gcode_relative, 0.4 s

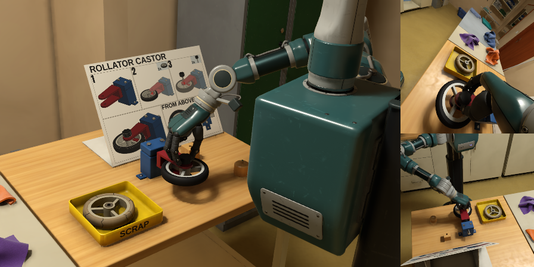R 481 -186 929, 1 -1 -100, 41 91 -1, 25, tips 12 26 124, 25 67 126, 6 65 125, -10 41 57, -21 41 51. Base. Camera -225 675 1538, 55 -71 -44, -78 -63 5

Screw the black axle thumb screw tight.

G91 G1 X-0.5 Y-0.1 Z-0.1 A0.4 B0.2 C-25.3 S8.5
M100 (thumb) 2.5 14.0 -7.4
M100 (index) -1.2 -7.8 -3.4
M100 (middle) -1.1 -5.8 -2.6
M100 (ring) -0.2 1.4 -0.5
